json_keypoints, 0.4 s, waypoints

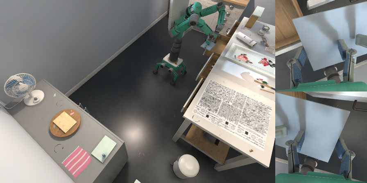R 469 -62 990, 0 21 -98, -1 -98 -21, 72. L 470 67 988, 0 -23 -97, 0 -97 23, 73. Base. Camera 883 -1947 2320, -38 42 -83, 74 67 0
{"right": {"points": [469.1, -87.9, 1107.5, 469.7, -17.2, 1000.1, 469.1, -107.4, 980.4]}, "left": {"points": [470.5, 94.2, 1105.4, 470.4, 21.7, 999.0, 470.2, 112.6, 977.9]}, "base": [0.0, 0.0, 0.000]}

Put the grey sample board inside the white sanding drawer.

{"right": {"points": [468.8, -93.0, 1106.8, 469.3, -20.2, 1001.3, 469.4, -107.1, 979.4]}, "left": {"points": [470.0, 79.2, 1107.1, 471.1, 6.2, 1001.7, 469.5, 93.9, 979.7]}, "base": [17.4, 48.4, 0.018]}
